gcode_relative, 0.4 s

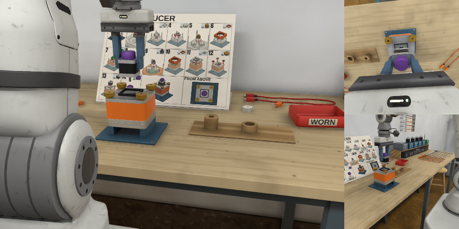R 500 49 176, 0 1 -100, 0 100 1, 42. Base. Camera -222 -220 334, 91 21 -35, 22 -97 -1

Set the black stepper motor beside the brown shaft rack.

G91 G1 X0.1 Y-0.9 Z7.6 A0.0 B0.0 C0.0 S36.8
